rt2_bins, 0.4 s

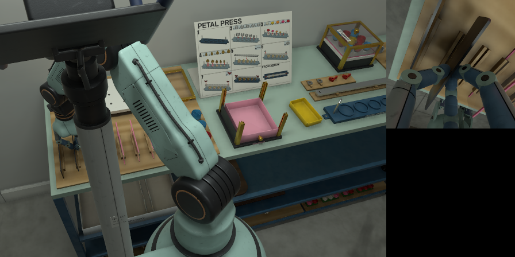R 398 276 70, 0 0 -100, -3 -100 0, 0, tips 0 -9 146, 4 4 146, -6 4 145. Base. Camera -405 216 1030, 60 -27 -75, -33 -94 7

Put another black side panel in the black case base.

0 126 114 163 128 128 128 220 128 128 128 128 128 128 128 128 128 128 128 128
